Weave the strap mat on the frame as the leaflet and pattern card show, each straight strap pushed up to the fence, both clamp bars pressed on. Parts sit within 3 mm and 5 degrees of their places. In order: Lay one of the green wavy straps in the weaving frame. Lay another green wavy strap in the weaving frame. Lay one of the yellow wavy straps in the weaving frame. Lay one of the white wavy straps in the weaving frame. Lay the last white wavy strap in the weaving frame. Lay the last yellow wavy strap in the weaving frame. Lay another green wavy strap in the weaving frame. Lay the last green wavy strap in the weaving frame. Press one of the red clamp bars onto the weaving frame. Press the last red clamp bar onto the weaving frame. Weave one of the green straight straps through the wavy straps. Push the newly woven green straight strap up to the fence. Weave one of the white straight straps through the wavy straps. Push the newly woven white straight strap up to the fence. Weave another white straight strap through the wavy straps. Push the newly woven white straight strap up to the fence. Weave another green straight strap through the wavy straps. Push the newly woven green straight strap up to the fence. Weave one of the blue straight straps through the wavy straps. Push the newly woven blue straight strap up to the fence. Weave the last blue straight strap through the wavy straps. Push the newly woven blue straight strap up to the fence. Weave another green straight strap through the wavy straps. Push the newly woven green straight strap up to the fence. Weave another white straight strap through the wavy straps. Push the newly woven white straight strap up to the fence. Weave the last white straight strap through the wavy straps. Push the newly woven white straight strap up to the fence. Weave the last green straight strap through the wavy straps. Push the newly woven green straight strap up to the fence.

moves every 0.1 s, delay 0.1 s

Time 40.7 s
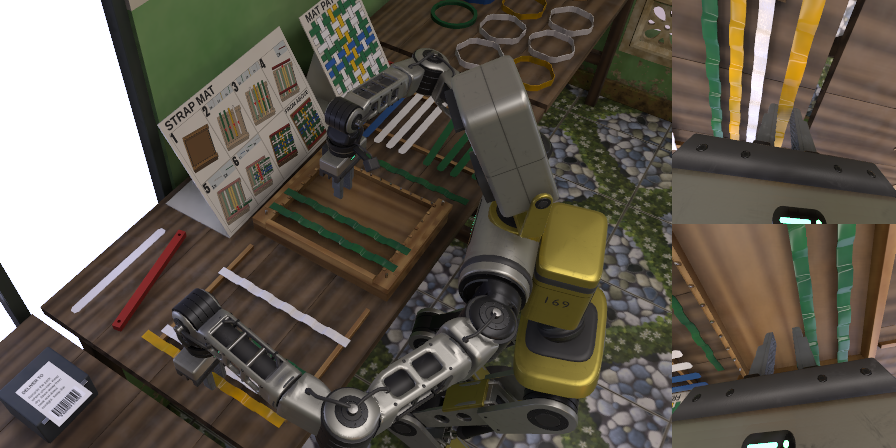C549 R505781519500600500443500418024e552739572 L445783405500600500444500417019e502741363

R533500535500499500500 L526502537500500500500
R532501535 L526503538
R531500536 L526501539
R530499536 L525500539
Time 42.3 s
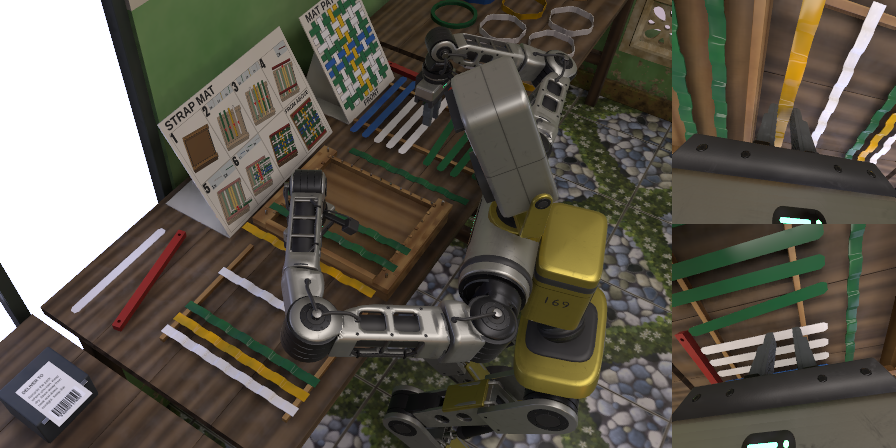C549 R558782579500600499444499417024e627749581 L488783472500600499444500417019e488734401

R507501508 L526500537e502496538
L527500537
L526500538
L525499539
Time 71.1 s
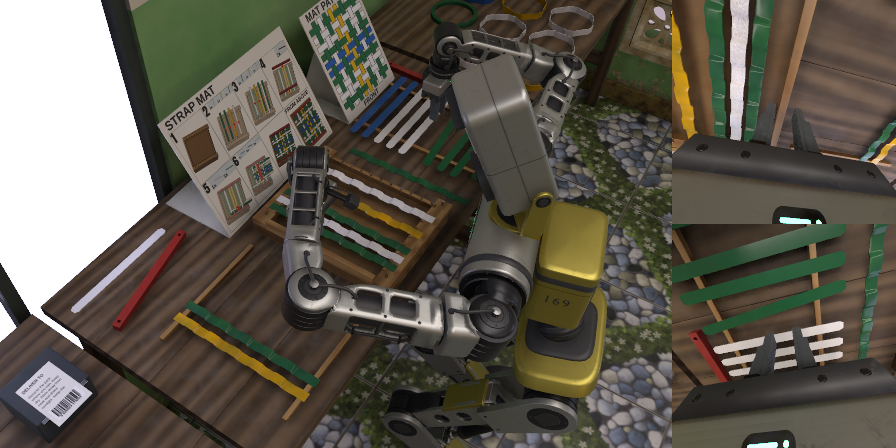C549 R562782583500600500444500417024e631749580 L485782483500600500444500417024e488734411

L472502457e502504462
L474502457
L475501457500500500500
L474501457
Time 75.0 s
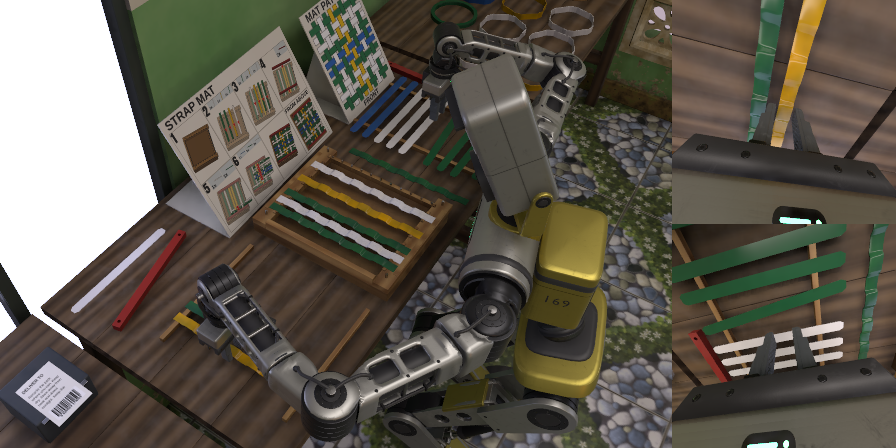C549 R562782583500600500444500417024e631749580 L449798426500600500444500417024e496745371

hold
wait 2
L500492500
L499483501
L499475502
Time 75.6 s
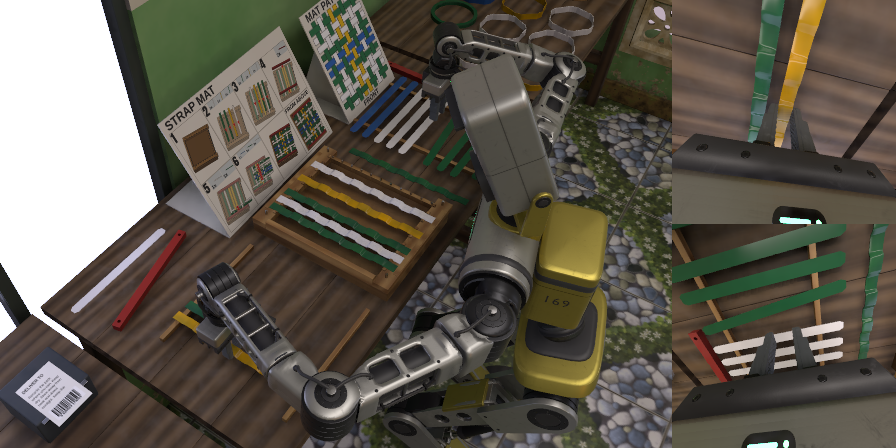C549 R562782583500600500444500417024e631749580 L449797426500600500444500417018e496745371

L501471503
L508471512e498486506
L515476523e496486511
L521487531
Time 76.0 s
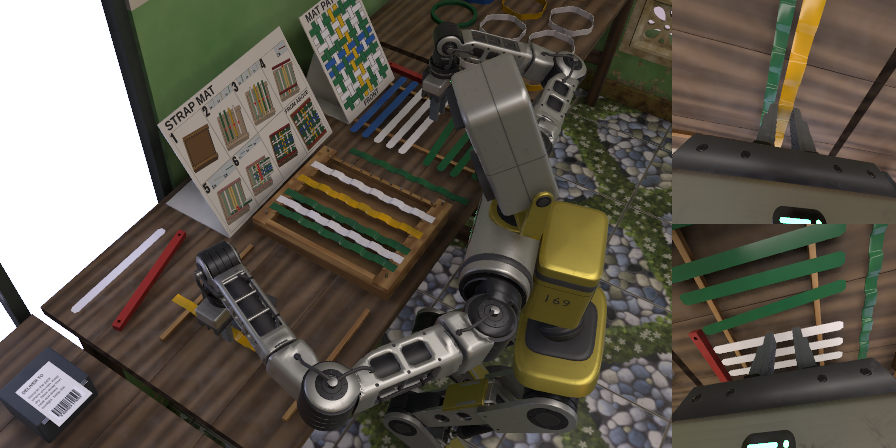C549 R562782583500600500444500417024e631748580 L450785428500600500444500417018e496740373

L525498534
R500499500 L526500535
L525500535
L525499535
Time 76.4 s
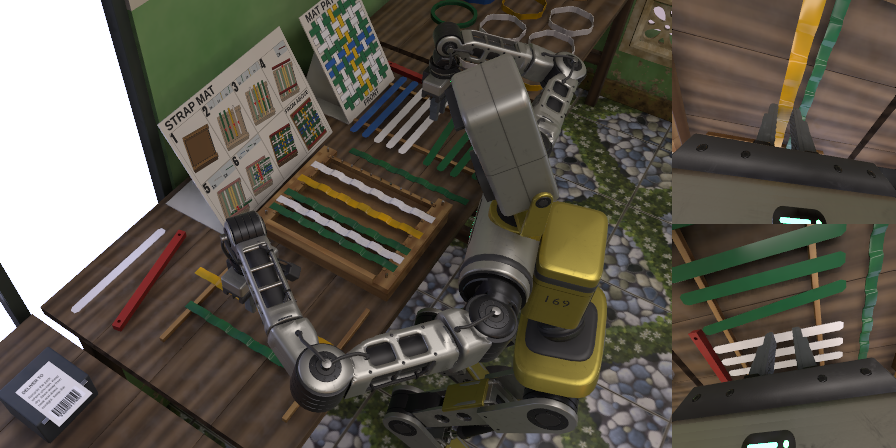C549 R562782583500600500444500417024e631749580 L460782443500600500444499417018e493738380

L525499536e493494523
L525498538e494492526
L524498538
L524499538
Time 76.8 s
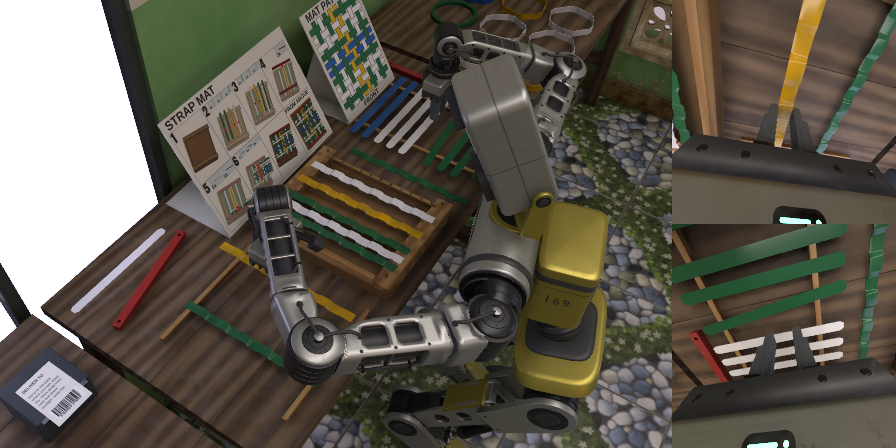C549 R562782583500600500444500417024e631748580 L472781461500600500444499417018e490736390

L524499537
L525500537
L525500537
L525500536e501495534
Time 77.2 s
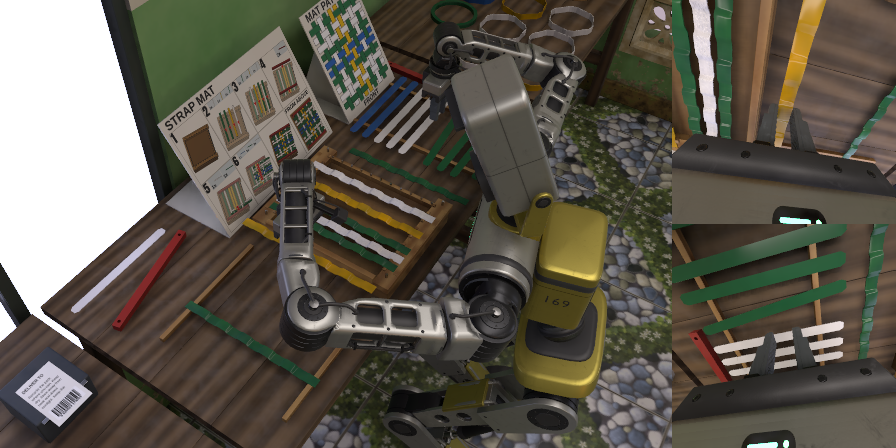C549 R562782583500600500444500417024e631749580 L483781477500600500444499417018e488735404

L525501536e503494534
L525501537
L526500538
L525499538
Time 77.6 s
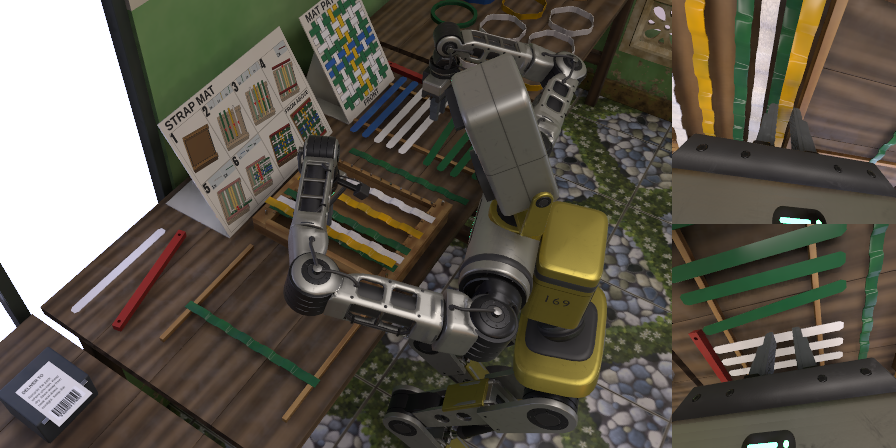C549 R562782583500600500444500417024e631748580 L494781493500600500444500417018e489733420

L524500537
L521503532
L517508526
L509513516
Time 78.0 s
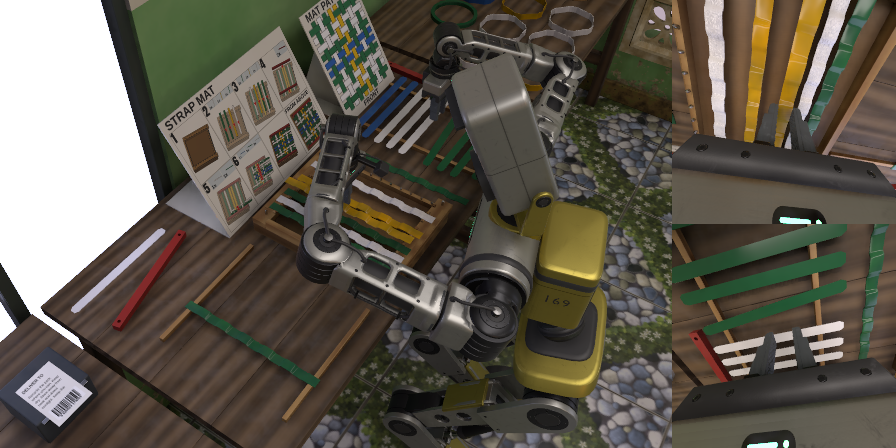C549 R562782583500600500444500417024e631748580 L503782508500600500444499417018e493733436

L503515507
L501510502e500501501
hold
L500500500
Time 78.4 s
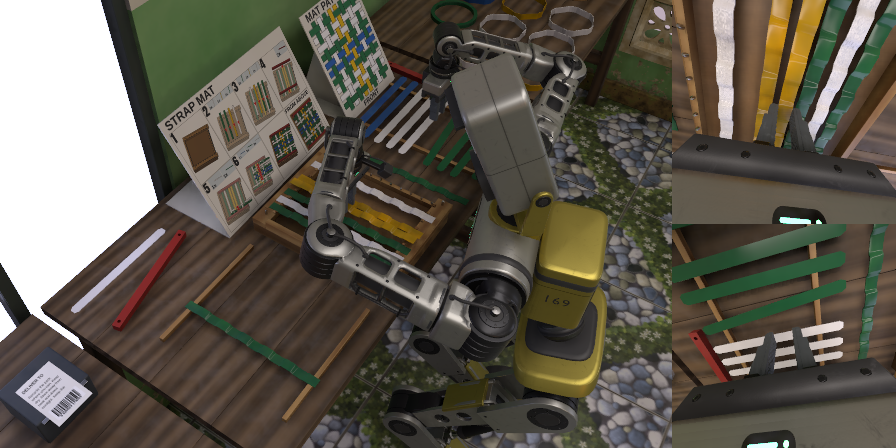C549 R562782583500600500444500417024e631748580 L505787511500600500444500417018e495735440

hold
hold
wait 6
L500502500
L501504500
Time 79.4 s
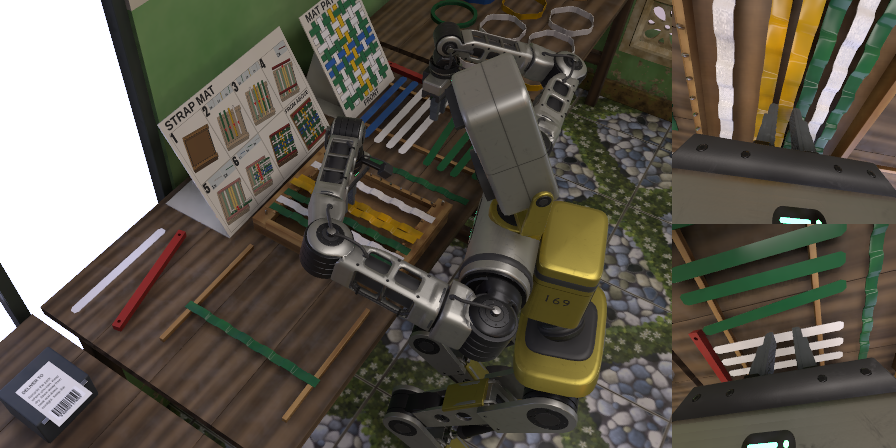C549 R562782583500600500444500417024e631748580 L505787511500600500444500417018e495735440

L501505500
L500505500
L500505500
L500504500
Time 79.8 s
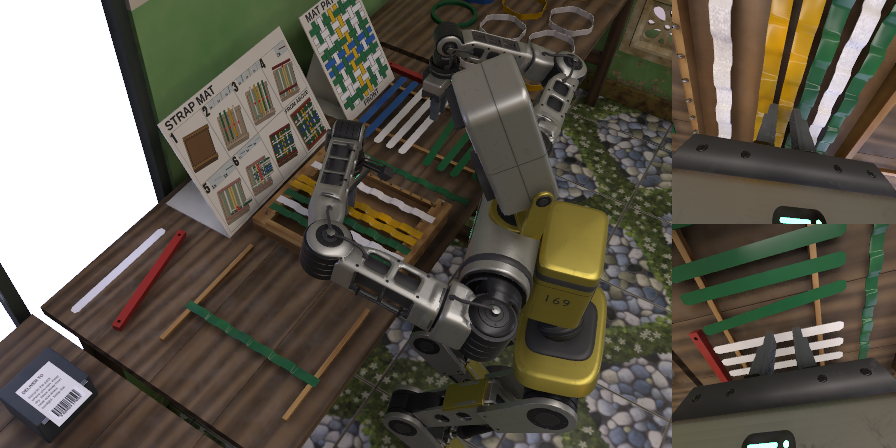C549 R562782583500600500444500417024e631748580 L505789511500600500444500417018e495736440

hold
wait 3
L500500499
hold
hold
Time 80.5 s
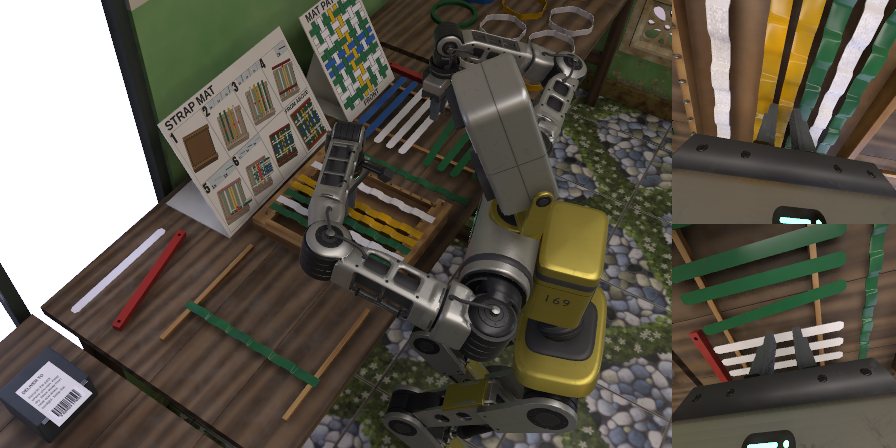C549 R562782583500600500444500417024e631748580 L505790511500600500444500417018e494736440

hold
L500500500500500500515
L500500500500500500506
hold
hold
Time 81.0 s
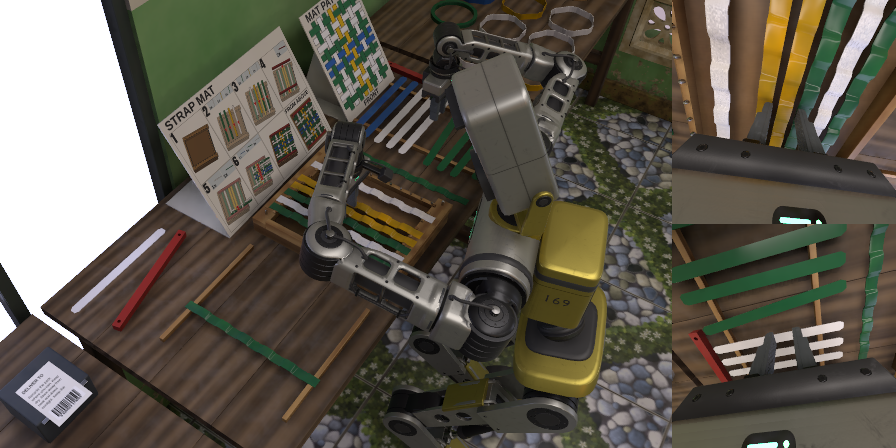C549 R562782583500600500444500417024e631748580 L505790511500600500444500417026e494736440

hold
hold
L501491500
L500483498
L494479491
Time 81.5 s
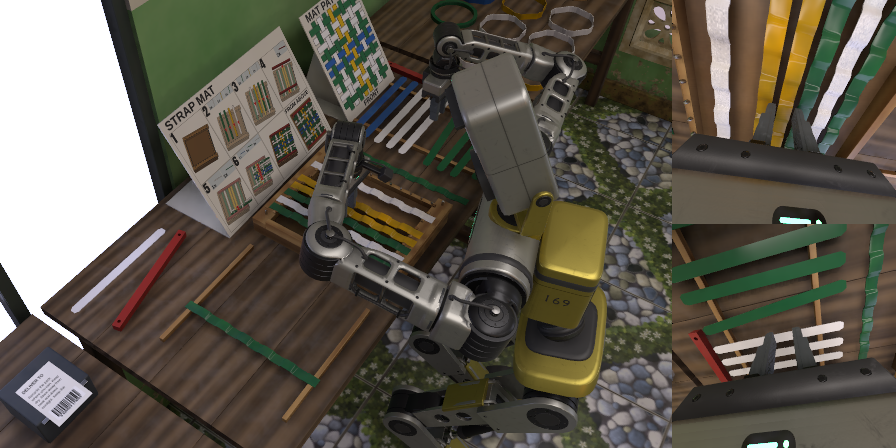C549 R562782583500600500444500417024e631748580 L505788511500600500444500417024e495736440

L487481482
L480488471
L475496462
L473500458e489500457
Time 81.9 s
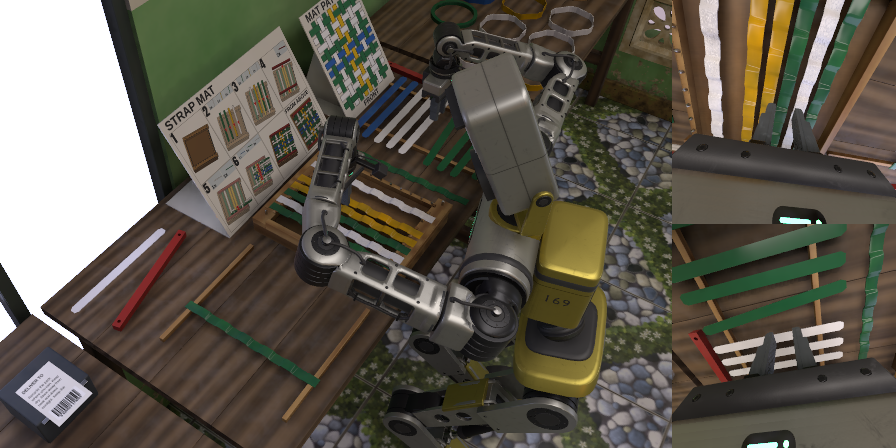C549 R562782583500600500444500417024e631748580 L500781504500600500444500417024e492733432

L472502458
L473503460
L474505460
L475504461
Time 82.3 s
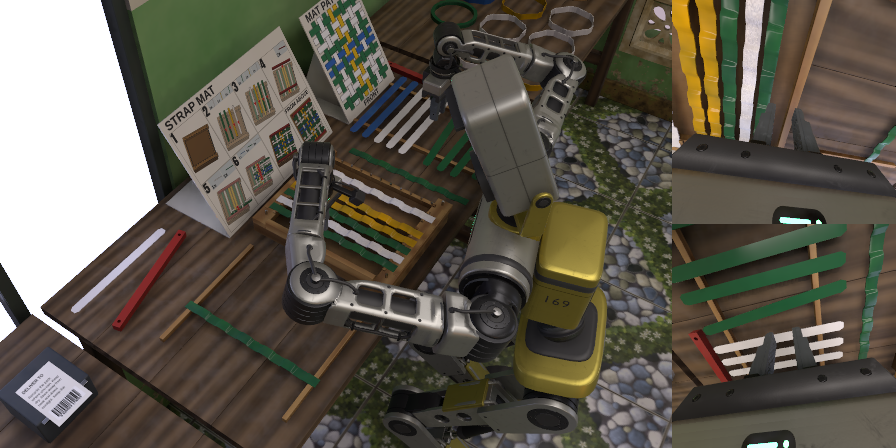C549 R562782583500600500444500417024e631749580 L489782486500600500444500417024e488734413

L475503462
L475502462e503501466
L475501462
L474500462
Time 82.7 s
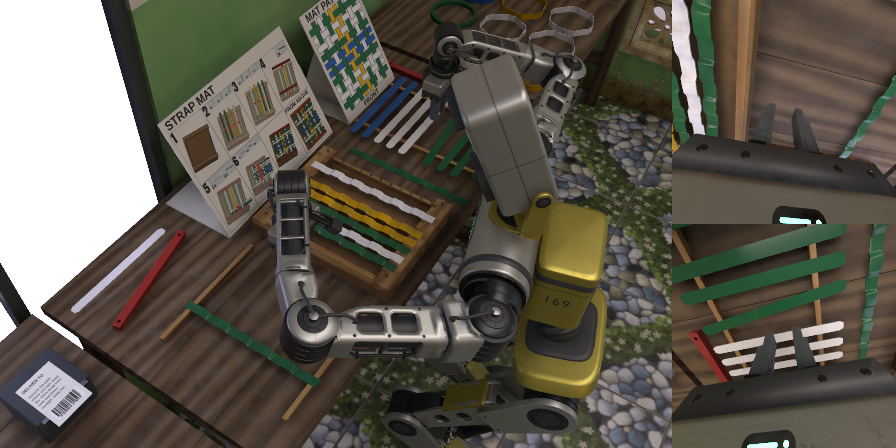C549 R562782583500600500444500417024e631749580 L479783471500600500444500417024e488736397

L473500462
L472501461
L471502460
L471503460
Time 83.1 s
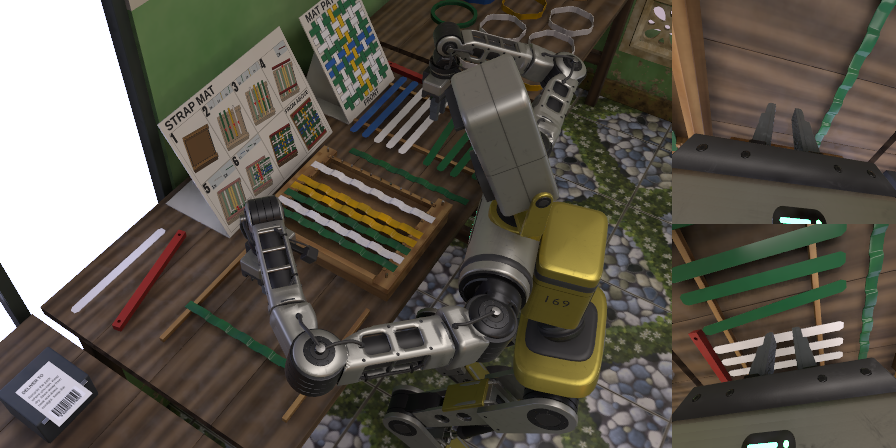C549 R562782583500600500444500417024e631749580 L466783452500600500444500417024e491738384

L474505462e508502480
L481514470e507504483
L487522481
L493525490
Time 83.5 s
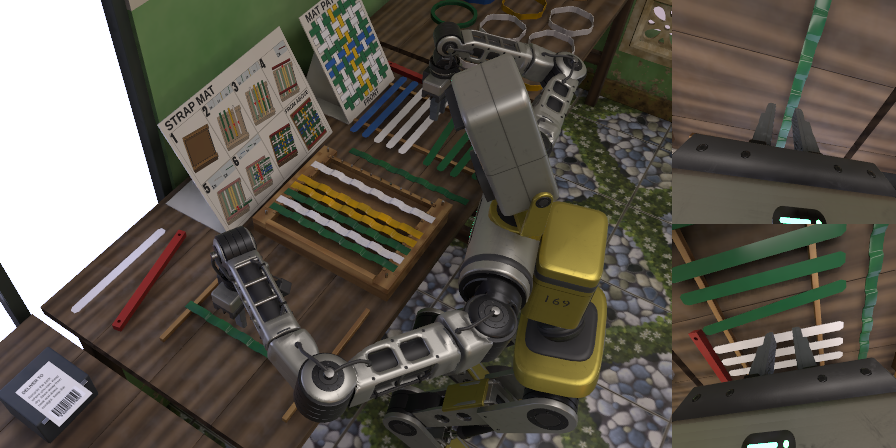C549 R562782583500600500444500417024e631748580 L456785437500600500444500417024e494740376

L498521496
L500511498
hold
hold
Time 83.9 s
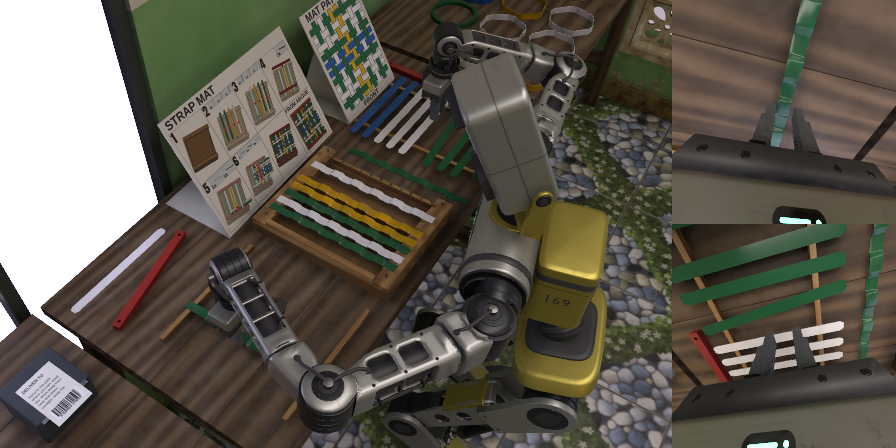C549 R562782583500600500444500417024e631748580 L454795433500600500444500417024e495744374

hold
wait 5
L500502500
L499504500
L499507500
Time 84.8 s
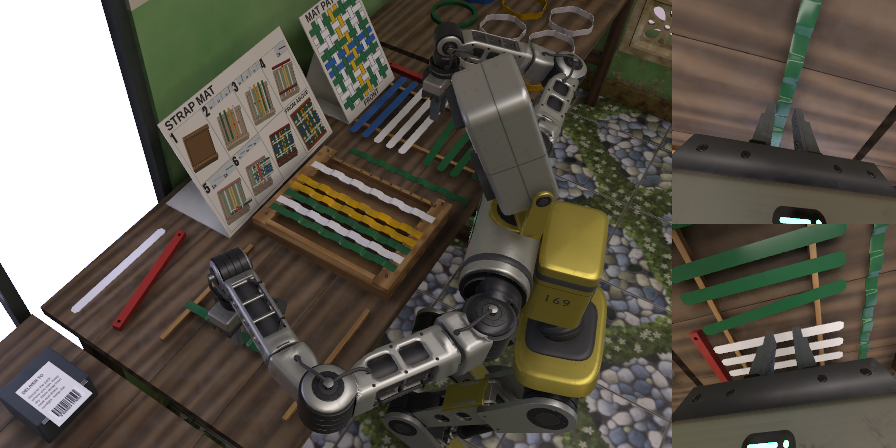C549 R562782583500600500444500417024e631748580 L454795433500600500444500417024e495744374

L499507501
L499505501
L500503501
L500502500
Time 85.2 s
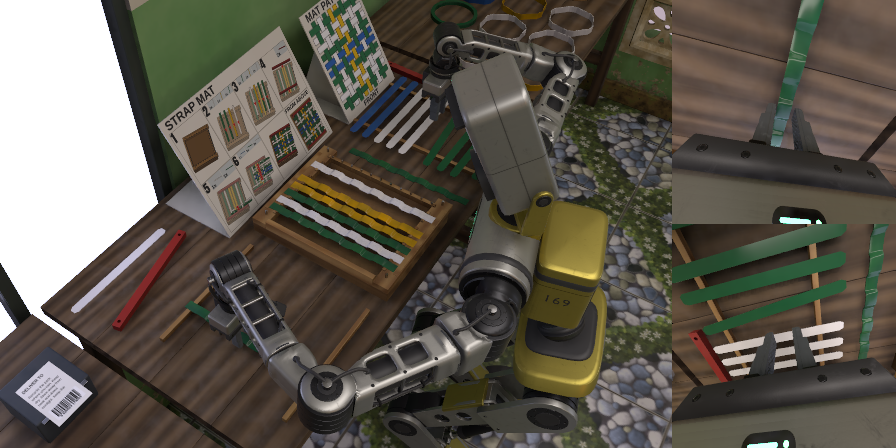C549 R562782583500600500444500417024e631748580 L453797433500600500444500417024e495745374

hold
hold
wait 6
L500501500
L501502500
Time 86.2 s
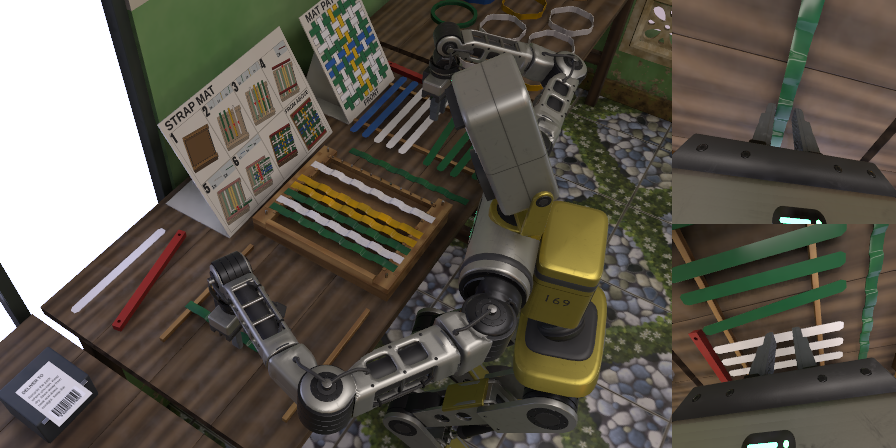C549 R562782583500600500444500417024e631748580 L453798433500600500444500417024e495745374

hold
hold
L500500500500501500489
hold
